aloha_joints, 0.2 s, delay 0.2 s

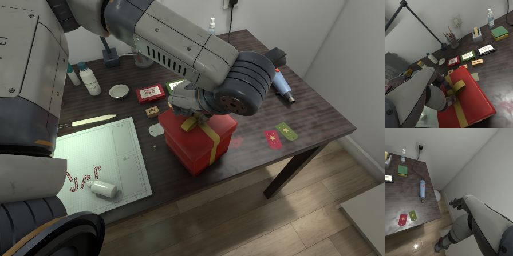R joints 113 42 -70 86 -101 99 -139, 500 -181 382, 0 0 -100, 100 0 0, 96, tips 15 -12 123, 21 106 124, 4 106 125, -13 107 122, -28 104 102. L joints 116 28 -111 125 84 -107 156, 384 142 169, 10 3 -99, -44 -90 -8, 5, tips 15 -31 124, 16 -57 125, 6 -45 63, -10 -43 56, -22 -42 51. Torso joints 482. Camera 108 30 515, 55 24 -80, 40 -91 0
[2.031, 0.487, -1.942, 2.176, 1.467, -1.860, 2.716, 0.05, 0.015, -0.031, 0.124, 0.016, -0.057, 0.125, 0.006, -0.045, 0.063, -0.010, -0.043, 0.056, -0.022, -0.042, 0.051, 1.970, 0.729, -1.223, 1.498, -1.769, 1.735, -2.421, 1.00, 0.015, -0.012, 0.123, 0.021, 0.106, 0.124, 0.004, 0.106, 0.125, -0.013, 0.107, 0.122, -0.028, 0.104, 0.102, 0.482]

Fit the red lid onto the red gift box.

[2.051, 0.464, -1.974, 2.169, 1.484, -1.835, 2.723, 0.00, 0.017, -0.044, 0.120, 0.018, -0.044, 0.120, 0.006, -0.045, 0.063, -0.011, -0.043, 0.056, -0.021, -0.041, 0.051, 1.978, 0.723, -1.222, 1.485, -1.767, 1.741, -2.428, 1.00, 0.015, -0.012, 0.123, 0.021, 0.106, 0.124, 0.004, 0.106, 0.125, -0.013, 0.107, 0.122, -0.028, 0.104, 0.102, 0.478]
